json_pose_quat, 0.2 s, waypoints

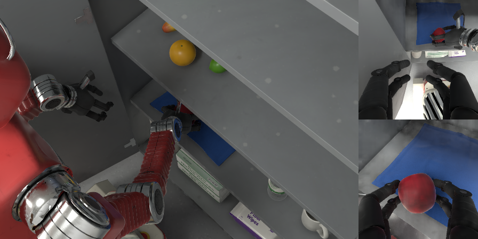R 552 65 453, 56 32 -76, 50 -87 1, 66, tips 19 -44 146, 18 38 146, -18 38 146, -18 -40 146. L 351 194 635, 51 -3 -86, -5 -100 1, 34, tips 18 25 147, 18 -25 146, -18 -25 146, -18 25 146. Camera 30 -637 2071, 27 38 -88, 72 -69 -8
{"right": {"position": [0.552, 0.065, 0.453], "rotation": [0.087, -0.906, -0.244, -0.335], "gripper": 0.066, "thumb": [0.019, -0.044, 0.146], "index": [0.018, 0.038, 0.146], "middle": [-0.018, 0.038, 0.146], "ring": [-0.018, -0.040, 0.146]}, "left": {"position": [0.351, 0.194, 0.635], "rotation": [0.011, 0.964, -0.025, 0.265], "gripper": 0.034, "thumb": [0.018, 0.025, 0.147], "index": [0.018, -0.025, 0.146], "middle": [-0.018, -0.025, 0.146], "ring": [-0.018, 0.025, 0.146]}}

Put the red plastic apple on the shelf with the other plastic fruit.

{"right": {"position": [0.551, 0.064, 0.456], "rotation": [0.088, -0.906, -0.244, -0.334], "gripper": 0.051, "thumb": [0.018, -0.031, 0.145], "index": [0.018, 0.015, 0.142], "middle": [-0.018, 0.015, 0.142], "ring": [-0.018, -0.014, 0.141]}, "left": {"position": [0.351, 0.194, 0.634], "index": [0.018, -0.024, 0.147], "middle": [-0.018, -0.024, 0.147], "ring": [-0.018, 0.024, 0.147]}}
